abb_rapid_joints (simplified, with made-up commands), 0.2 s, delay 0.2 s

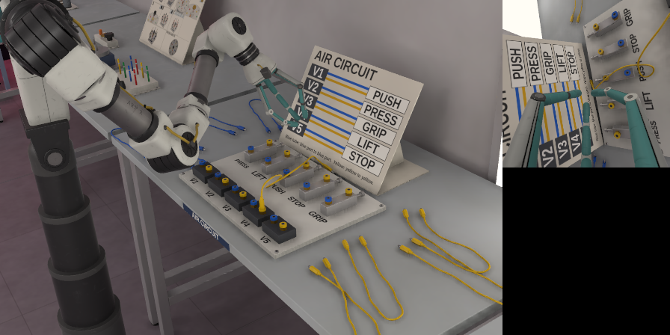R joints 33 -6 -46 91 -14 -108 -103, 630 -9 160, 49 -27 -83, -65 52 -55, 23, tips 0 -18 199, 15 9 199, -16 9 199. Torso joints 520. Base. Camera -86 -1457 902, 32 82 -48, 91 -40 -7
MoveAbsJ [32.8,-5.5,-46.1,91.1,-13.6,-107.5,-103.4], v10, fine, tool0;
g_MoveTo 23.1;
Set_thumb [0.0,-17.7,199.4];
Set_index [15.5,8.9,199.5];
Set_middle [-15.8,9.2,199.5];
Set_torso [520.0];
Set_base [0.0,0.0,0.0];

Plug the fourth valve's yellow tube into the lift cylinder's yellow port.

MoveAbsJ [35.9,-11.7,-41.4,79.5,-17.9,-108.4,-86.9], v300, fine, tool0;
g_MoveTo 23.3;
Set_thumb [0.0,-17.9,199.5];
Set_index [15.5,8.7,199.7];
Set_middle [-15.2,8.6,199.6];
Set_base [0.0,-0.2,0.0];
